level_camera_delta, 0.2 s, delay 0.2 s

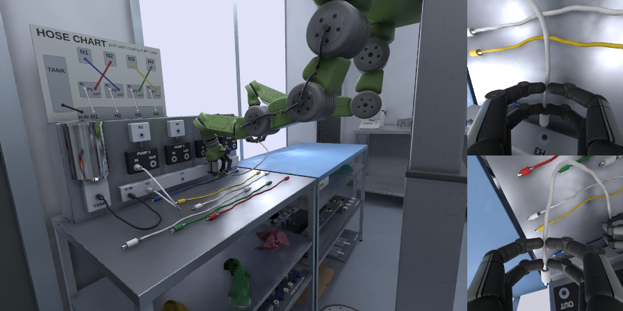R 100 152 1137, 0 100 0, -86 0 -51, 1, tips 19 -9 131, 18 8 131, -18 9 131, -18 -9 131. L -62 274 1034, 23 94 23, -60 33 -73, 1, tips 18 10 130, 18 -7 130, -18 -9 130, -18 9 130. Base. Camera 1163, -1 18 98, 100 5 0

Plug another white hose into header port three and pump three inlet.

R500500500500500500499t500506496i500490494m500490495r500510495 L488498507503497504499t500495497i500508496m500510495r500491495 B500500500
